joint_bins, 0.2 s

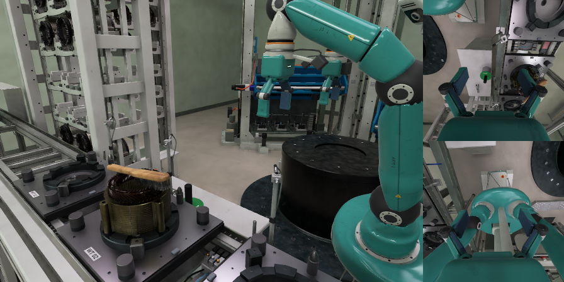R joints -58 25 63 -11 109 56, 299 53 1271, 0 0 -100, 0 -100 0, 96. L joints 3 -1 63 -22 115 -13, 323 381 1289, 0 0 -100, 0 100 0, 96. Torso joints 536. Camera 32 948 1430, 62 -71 -33, -75 -66 0

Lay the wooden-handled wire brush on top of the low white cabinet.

128 128 128 128 128 128 255 128 128 128 128 128 128 255 128
